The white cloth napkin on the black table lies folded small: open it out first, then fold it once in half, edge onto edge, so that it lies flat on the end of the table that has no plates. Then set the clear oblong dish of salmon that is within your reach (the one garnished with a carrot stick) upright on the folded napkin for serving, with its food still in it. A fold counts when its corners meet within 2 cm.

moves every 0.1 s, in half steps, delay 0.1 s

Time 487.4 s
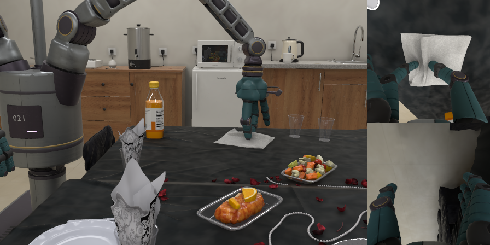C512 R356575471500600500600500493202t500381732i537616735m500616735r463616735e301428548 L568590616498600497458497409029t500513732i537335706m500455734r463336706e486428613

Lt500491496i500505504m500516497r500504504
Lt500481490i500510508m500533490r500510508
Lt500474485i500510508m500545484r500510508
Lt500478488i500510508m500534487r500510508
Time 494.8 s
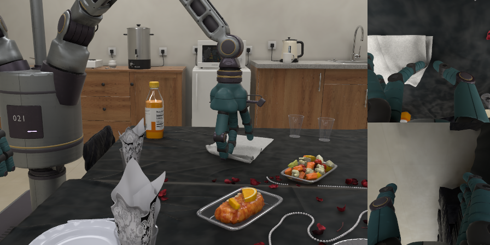C512 R356575471500600500600500493202t500381732i537616735m500616735r463616735e301428548 L538589550499600499457498410025t500529732i537338708m500475735r463338709e464422581

Lr500496496
Lr500496496
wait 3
L499492501
L499486501
L500464503
L500442506t500497500m500502500r500497497
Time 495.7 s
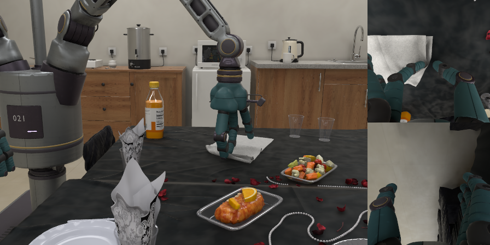C512 R356575471500600500600500493202t500381732i537616735m500616735r463616735e301428548 L538588550499600499457498410024t500528732i537336706m500475734r463339710e464422582

L505428518t500498499m500503499
L510428534t500490496i500506505m500515494r500500499
L519432547t500496500i500499500m500503500r500496496
L522436553t500493498i500503503m500509497r500497497
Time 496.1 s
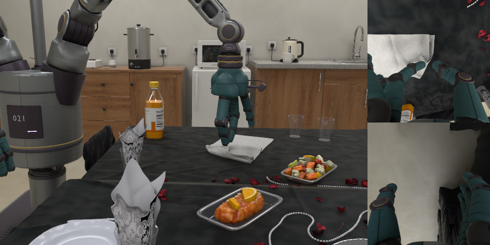C512 R356575471500600500600500493202t500381732i537616735m500616735r463616735e301428548 L539575553500600498457498410016t500525731i537337707m500480733r463341712e461413586

L521446549t500503502i500497498m500494503r500492493
L514458535t500499500i500499500m500502500r500494494
L507476520t500492497i500505505m500511496r500498498
Lt500500501i500501500m500500501r500495496
